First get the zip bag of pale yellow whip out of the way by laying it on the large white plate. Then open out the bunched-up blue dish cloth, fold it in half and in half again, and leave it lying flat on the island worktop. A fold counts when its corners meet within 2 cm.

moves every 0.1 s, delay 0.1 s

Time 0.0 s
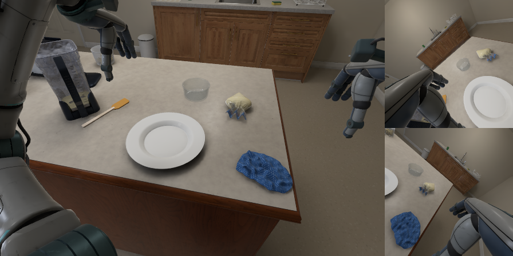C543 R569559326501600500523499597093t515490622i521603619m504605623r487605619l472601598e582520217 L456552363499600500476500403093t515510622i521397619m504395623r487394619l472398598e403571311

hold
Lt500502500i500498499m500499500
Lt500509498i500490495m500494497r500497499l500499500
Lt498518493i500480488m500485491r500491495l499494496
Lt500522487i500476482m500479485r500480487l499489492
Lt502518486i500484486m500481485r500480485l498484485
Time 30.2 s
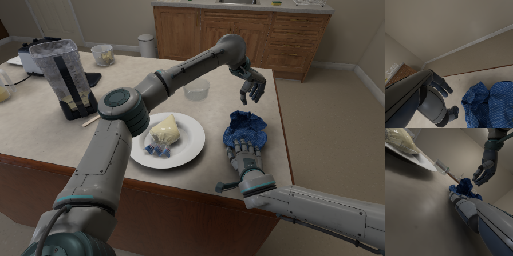C543 R536638348504594533511467594027t555604574i527640592m504650597r482641593l461620581e590565254 L551602396500600501408500461030t515475622i521430623m504430622r487429619l473428608e461568336

hold
Ri500500499m501490510 L500501499500501500500t500507500i500493500m500493500r500493500l500493499
L498502490502507500500t500515500i500485500m500485500r500486500l500486497
L496504481504514501500r500487500
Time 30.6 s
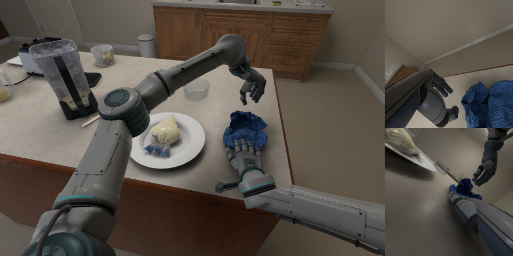C543 R536638348504594533511467594027t555604574i527641592m504650597r483641593l461620581e589565254 L551602395500600501407500463038t515478622i521426623m504426623r487425619l473424607e459569336

L494505477505517501500l500492498
L494504476505517501500e480508499
L495504476505517501500e483507499
L495506478505517501500e485507499
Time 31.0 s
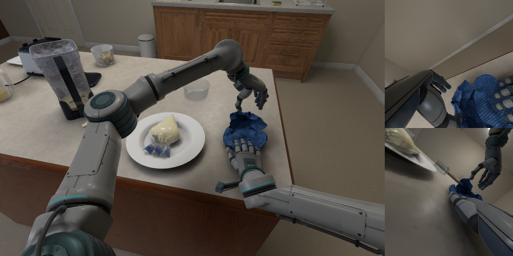C543 R536638348504594533511467594027t555604574i527641592m505650597r483641593l461620581e589565254 L548604384500600509401501487060t515490622i521415623m504415623r487415619l473413605e450571336

L496510484506517501500
L497515489506517500500
Rm500491510 L498518494505516499500
L499519499506516498500
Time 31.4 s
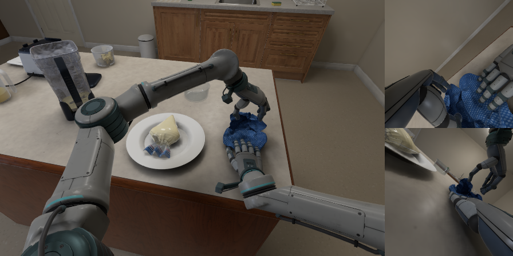C543 R536639348504594533511467594027t555604574i527641592m505650597r483641593l461620581e589566254 L547609378503598518401501513060t515490622i521415623m504415622r487415619l473413605e446575336

L500521504505514498500
L502520508503510499500
Rm501490510 L504518512502506500500
L505514514
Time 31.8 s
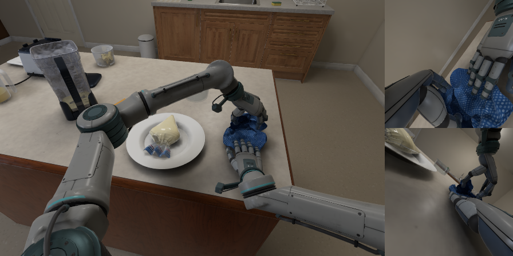C543 R536639348504594533511467594027t555604574i527641592m504650597r483641593l461620581e589566254 L548617380510597524405502532060t515490622i521415623m504415622r487415619l473413605e448579336

L504512513
L504511513e510508500
L504509514
L504507514
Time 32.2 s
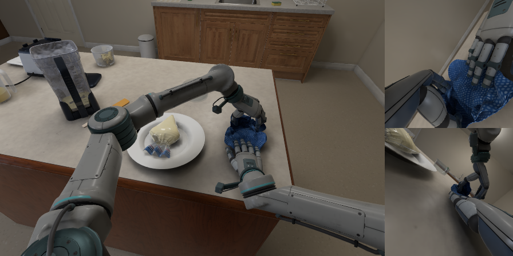C543 R536638348504594533511467594027t555604574i527641592m504650597r483641593l461620581e589565254 L550622386510597524405502533060t515490622i521415623m504415622r487415619l473413605e453582336

L505505513
L504504512
L502503508
hold
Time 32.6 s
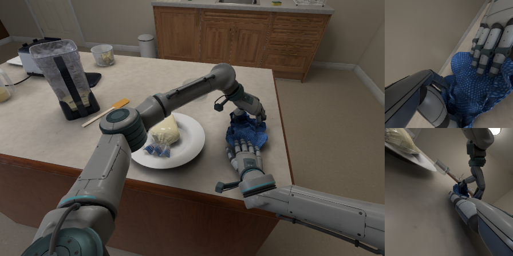C543 R536638348504594533511467594027t555604574i527641592m504650597r483641593l461620581e589565254 L551623391510597524405502532060t516490622i521415623m504415622r487415619l473413605e458582336

L500501501
hold
L500501502t499501500
L501501507
L502501511
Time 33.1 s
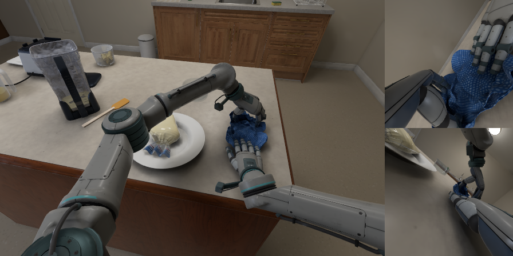C543 R536638348504594533511467594027t555604574i527641592m504650597r483641593l461620581e589565254 L551623392510597524405501532061t515490622i521415623m504415622r487415619l473413605e459582337

L503501513
L503501514
L503501514
L503501513
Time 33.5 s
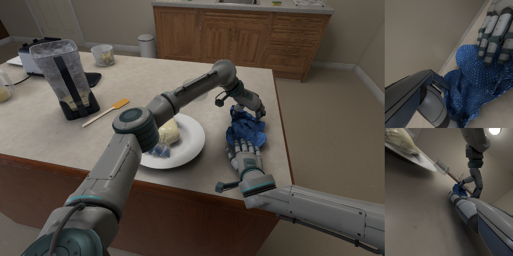C543 R536638348504594533511467594027t555604574i527641591m504650597r483641593l461620581e589565254 L553623398510597524405502532060t516490622i521415623m504415622r487415619l473413605e467581336

L502501508t497500500
Rm500490511 Lt497501501
hold
hold
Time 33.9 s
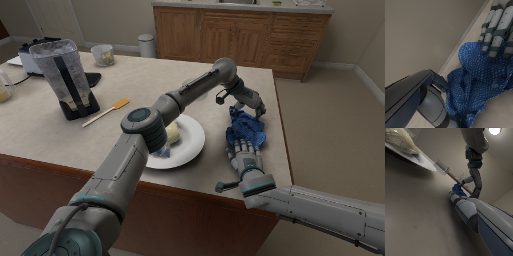C543 R536638348504594533511467594027t555604574i527641591m504650597r483641593l461620581e589565254 L553623399510597524405501532060t515490622i521415623m504415622r487415619l473413605e470581336

hold
hold
Rm501490510 L499502499
L498502496
L498504496t500500499
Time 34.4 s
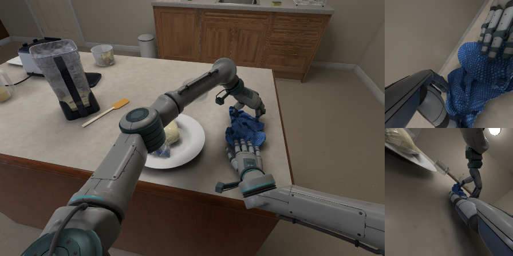C543 R536638348504594533511467594027t555604574i527641591m504650597r483641593l461620581e589565254 L553623398510596524405501532061t513490623i521415623m504415622r487415619l473413605e467581336

L499505498
R501503500m501490510 L500506499
R500500500 L501506500t503500500
R500491501 Lt505500500
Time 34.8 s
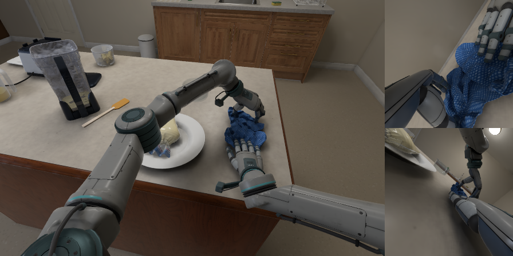C543 R536638348504594532511467594026t555604574i527641591m505648599r483641593l461620581e589565254 L552624398510596525405501532061t511490621i521415623m504415622r487415619l473413605e466581336

R501482504
R504473509m500495504 Lt506500500
R505469512m499505496 L500506500t507500501
R505471515m499509491e497487498
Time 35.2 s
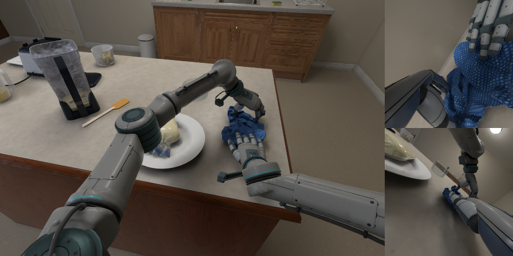C543 R537627351504595531511469594023t555604574i527641591m505642605r483641593l461620581e588557253 L552624398510596525405501532061t512490621i521415623m504415622r487415619l473413605e466581336

R505477515 Lt508500501
R503487510m500504495
R501496504m500502497 L501507500t509500500
Rm500501499 Lt510500500
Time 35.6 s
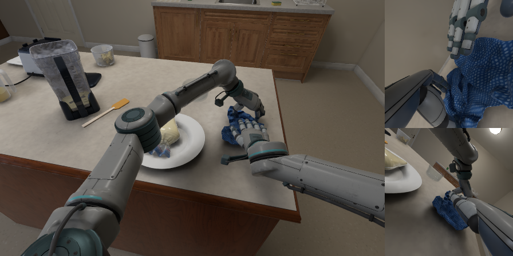C543 R538621355504595530511469594027t555604574i527641591m504650597r483641593l461620581e587555253 L552624398509596525405501533060t512490622i521415623m504415622r487415619l473413605e466581336

hold
Lt510501501i500500501
Lt511501501
R501502502m500501499 L500507500
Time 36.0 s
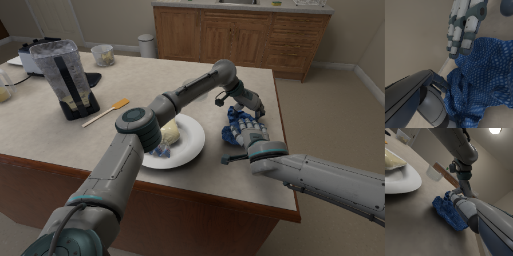C543 R539620355504595531511469594027t555604574i527641591m504650597r483641593l461620581e587555253 L553624398509596525405501533061t513490622i521415623m504415622r487415619l473413605e466581336

hold
Lt505496500i500499500m500501500r500504500l500504501
Lt503490499i500502500m500503500
L500507500t503484498i500505500m500504500
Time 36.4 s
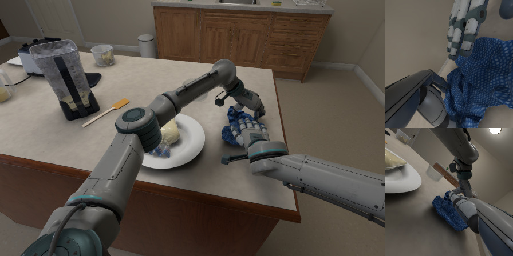C543 R539621355504595531511469594027t555604574i527641591m504651596r483641593l461620581e587555253 L552624398509596525405501533060t513489622i521414623m504416623r487418619l473416606e466581336

hold
Lt502491499m500502500r500501500l500501500
Rt501500500i500497503m500499501 Lt501496500i500504500m500502500r500502500l500502501
Rt503498502i499483514m500490510r500496505l500499501 Li500504500m500502500r500503500
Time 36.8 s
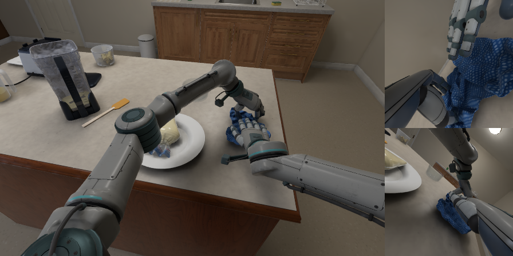C543 R539621355504595531511469594027t555604574i527640592m504651596r483641593l461620581e587555253 L553624398510596524405502532044t515476620i520417623m504419623r487419619l473418606e466581336

Rt506495503i497464519m500469520r501480515l501491508 Lt501498500m500503500l500502501
R501501501t507495503i497461513m500455518r503461519l504476515 Lt501497500i500505500m500503500r500503500l500503501
Rt506494504i498466504m500459510r503456512l505466513 Lt501495500i500507500m500504500r500504500l500504501
Rt504496503m500474502r502469504l505468506 Lm500504500l500504501
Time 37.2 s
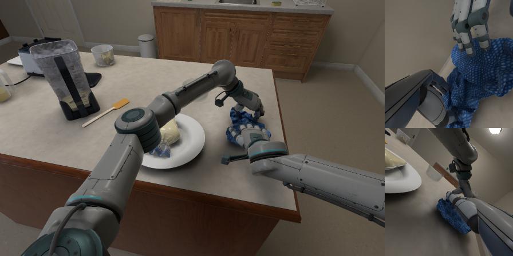C543 R539621355504595531511469594000t562598578i524598610m504607617r485605612l464597596e587555253 L553624398510596524405502532039t515475620i520419623m504423623r487423619l473421607e466581336

Ri500491499m500488500l503480501 Lt501495500i501507500m500504500r500504500
Rm500493499r500492499l501490499 Lt501495499i501507499r500503500l500503500
Li501507499m500503499r500503500l500503500
Ri500499500 Li501507500m500503500r500504500l500504500
